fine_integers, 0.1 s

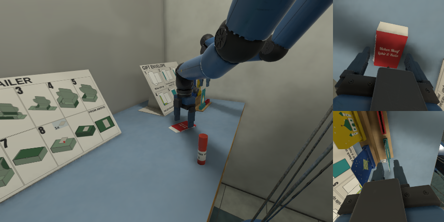R 568 -314 154, 0 0 -100, -97 -22 0, 26. L 513 -50 27, 0 0 -100, 98 -21 0, 85. Base. Camera 126 468 321, 65 -68 -35, -73 -69 -2
56840,-31384,15373,24583,-19554,-36,2600,51335,-4983,2687,-24391,-19727,31,8496,0,0,0

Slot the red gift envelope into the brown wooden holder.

56834,-31362,15375,24586,-19555,-29,2600,51336,-5347,1451,-24422,-19760,30,8496,8,2,-3
